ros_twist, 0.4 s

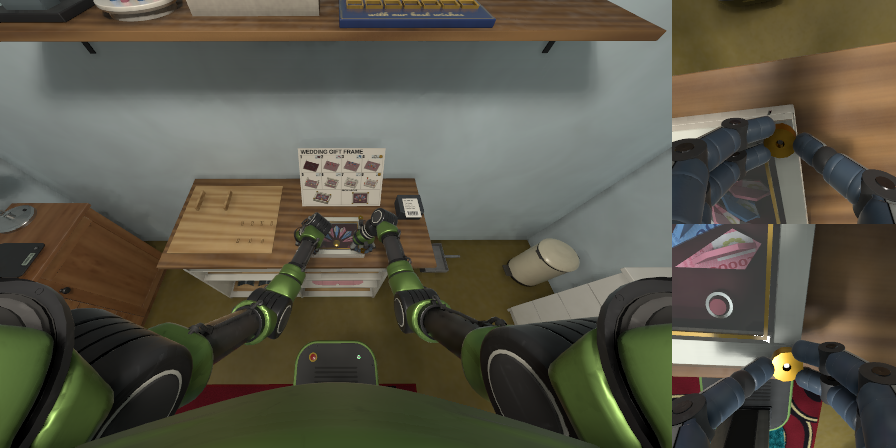R 560 -120 868, 0 -6 -100, 16 -98 6, 14, tips 0 -16 145, 12 14 146, -12 15 146. L 562 119 867, -2 -5 -100, 24 97 -6, 14, tips 0 15 144, 12 -15 145, -12 -16 146. Base. Head 0 57. Camera 129 0 1786, 53 0 -85, 0 -100 0

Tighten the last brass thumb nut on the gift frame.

right_twist: {linear: {x: 0.003, y: -0.002, z: 0.000}, angular: {x: -0.01, y: -0.01, z: -2.12}}
right_gripper: {position: 0.000}
right_thumb: {thumb_x: 0.000, thumb_y: 0.000, thumb_z: 0.000}
right_index: {index_x: 0.000, index_y: 0.000, index_z: 0.000}
right_middle: {middle_x: 0.000, middle_y: 0.000, middle_z: 0.000}
left_twist: {linear: {x: 0.003, y: -0.003, z: 0.001}, angular: {x: 0.00, y: 0.01, z: -2.10}}
left_gripper: {position: 0.000}
left_thumb: {thumb_x: 0.000, thumb_y: 0.000, thumb_z: 0.000}
left_index: {index_x: 0.000, index_y: 0.000, index_z: 0.000}
left_middle: {middle_x: 0.000, middle_y: 0.000, middle_z: 0.000}
cmd_vel: {linear: {x: 0.000, y: 0.000}, angular: {z: 0.000}}
head: {pan: 0.00, tilt: 0.00}
